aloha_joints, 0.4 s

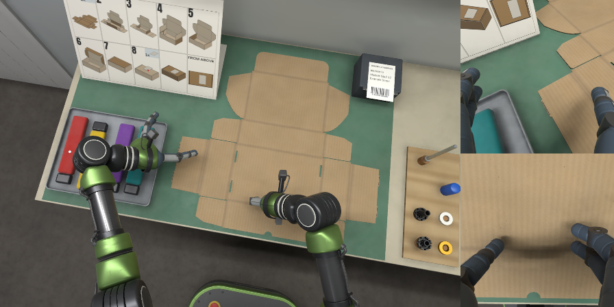R joints -23 10 90 34 -80 100, 533 20 789, 21 -1 -98, 13 -99 4, 79, tips 0 -49 145, 12 47 147, -12 47 147. L joints 29 21 70 58 -103 16, 652 328 833, 70 -36 -61, -51 -86 -8, 126, tips 0 75 145, 12 -74 147, -12 -74 147. Torso joints 606. Base. Camera 389 126 1760, 25 4 -97, 18 -98 1
[0.504, 0.366, 1.217, 1.008, -1.792, 0.275, 1.00, 0.000, 0.075, 0.145, 0.012, -0.074, 0.147, -0.012, -0.074, 0.147, -0.394, 0.177, 1.577, 0.596, -1.398, 1.753, 0.63, 0.000, -0.049, 0.145, 0.012, 0.047, 0.147, -0.012, 0.047, 0.147, 0.606, 0.000, 0.000, 0.000]

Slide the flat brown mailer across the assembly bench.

[0.504, 0.367, 1.217, 1.008, -1.793, 0.275, 1.00, 0.000, 0.075, 0.145, 0.012, -0.074, 0.147, -0.012, -0.074, 0.147, -0.391, 0.181, 1.556, 0.600, -1.389, 1.741, 0.63, 0.000, -0.049, 0.145, 0.012, 0.048, 0.147, -0.012, 0.048, 0.147, 0.606, 0.000, 0.000, 0.000]
